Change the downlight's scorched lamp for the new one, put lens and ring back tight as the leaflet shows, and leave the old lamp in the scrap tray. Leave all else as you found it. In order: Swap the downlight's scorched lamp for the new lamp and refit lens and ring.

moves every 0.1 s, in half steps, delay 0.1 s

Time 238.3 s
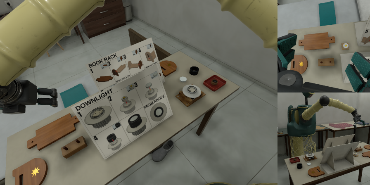C549 R411580320463582543592529525112e527500363

R519500538502506500500e520506522 B500500511
R517498535502506500500 B500500510
R515498531500506500500 B500500510
R515500529 B500500509
R514500527500504498500 B500500507
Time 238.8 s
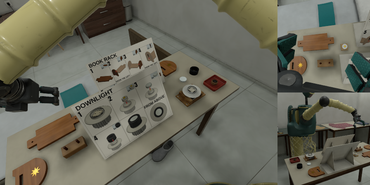C549 R412580321463582544593529524112e527501365

R514498525 B500500506
R512498521500504500500e514508517 B500500506
R510500517 B500500505
R507500515 B500500503
R507498513500502500500 B500500502
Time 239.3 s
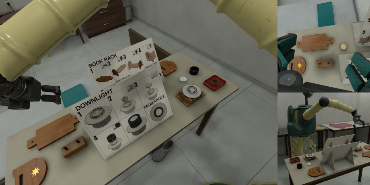C549 R413581323464582544593529523112e527503367

R507498509 B500500502
R505498508502502500500
R503500506
R505500506500502500500
hold
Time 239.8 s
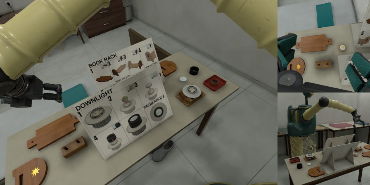C549 R413581325464582545593529523112e528503368

hold
hold
R500500500500500500460
R505504508498496496460
R508508517493494493460
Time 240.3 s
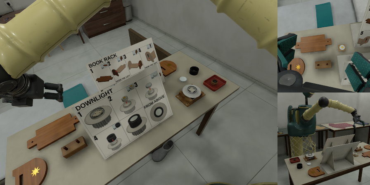C549 R414581326464582545593528522096e529503369

R511512529491490489476
R513516537489486485500
R513518537486486481500
R511518537486486481500e521532530
R511518535486486483500
